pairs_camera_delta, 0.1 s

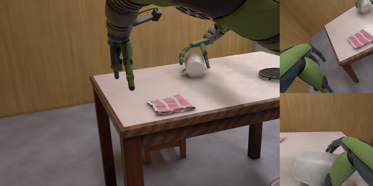R 284 -149 1557, -17 97 -19, -99 -16 5, 118, tips 15 -28 141, 23 110 144, 7 110 144. L -44 -36 831, 7 94 33, 38 28 -88, 74, tips 15 21 143, 15 -103 143, 6 -33 81. Camera 452, -7 -94 -33

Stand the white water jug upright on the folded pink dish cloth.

R: position x=-2 y=+11 z=+6 rotation rx=+0.1 ry=+0.1 rz=+0.1 thumb thumb_x=+0 thumb_y=+1 thumb_z=+0 index index_x=+0 index_y=+0 index_z=+0 middle middle_x=+0 middle_y=+0 middle_z=+0 | L: position x=+0 y=+0 z=+0 grip=+1 thumb thumb_x=+0 thumb_y=+0 thumb_z=+0 index index_x=+0 index_y=+0 index_z=+0 middle middle_x=+0 middle_y=+0 middle_z=+0
